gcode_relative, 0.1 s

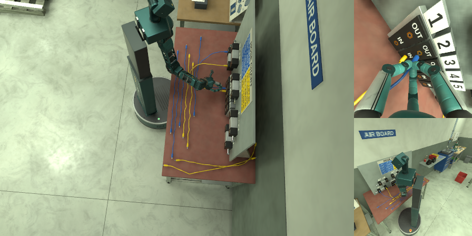R 391 -365 113, 74 -42 -52, -20 -88 43, 0, tips 0 -10 154, 4 2 152, -9 5 154. Base. Camera -346 -1001 2122, 15 26 -95, 90 -43 3

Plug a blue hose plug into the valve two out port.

G91 G1 X0.9 Y-0.4 Z0.1 A0.0 B0.0 C0.0 S0.0
